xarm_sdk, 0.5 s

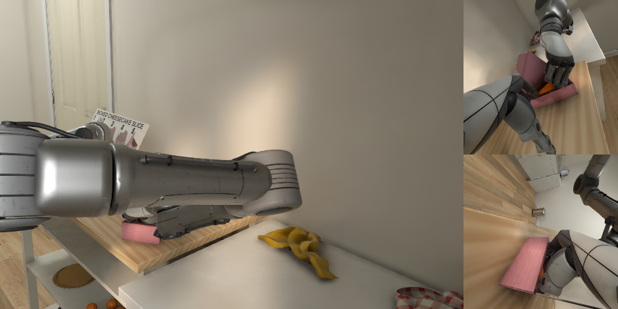R 615 30 37, 65 24 -72, -32 95 3, 23, tips 14 21 134, 16 74 136, 7 48 72, -11 45 64. L 641 122 68, 0 0 -100, -31 95 0, 73, tips 9 10 133, 17 -112 134, 6 -47 81, -11 -43 72. Base. Camera -119 -633 527, 85 45 -27, 48 -87 6
right.set_servo_cartesian([615.1, 30.0, 37.2, 177.6, 44.1, -163.1])
right.set_gripper_position(192)
right.move_thumb(13.8, 21.4, 133.9)
right.move_index(15.8, 74.2, 135.8)
right.move_middle(6.7, 47.7, 72.1)
right.move_ring(-10.6, 45.4, 63.6)
left.set_servo_cartesian([640.8, 121.9, 68.2, -179.8, -0.1, -162.0])
left.set_gripper_position(601)
left.move_thumb(8.7, 10.2, 133.0)
left.move_index(16.5, -111.8, 134.1)
left.move_middle(6.4, -46.8, 80.5)
left.move_ring(-11.2, -43.4, 71.8)
base.move(0.0, 0.0, 0.0)

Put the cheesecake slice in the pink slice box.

right.set_servo_cartesian([610.6, 30.3, 67.7, 177.6, 44.1, -163.1])
right.set_gripper_position(206)
right.move_thumb(14.0, 20.5, 133.9)
right.move_index(15.9, 76.1, 135.8)
right.move_middle(6.7, 47.8, 71.5)
right.move_ring(-10.6, 45.4, 63.4)
left.set_gripper_position(603)
left.move_thumb(8.7, 9.5, 132.7)
left.move_index(16.5, -111.9, 134.0)
left.move_middle(6.3, -46.9, 80.5)
left.move_ring(-10.7, -43.0, 72.2)
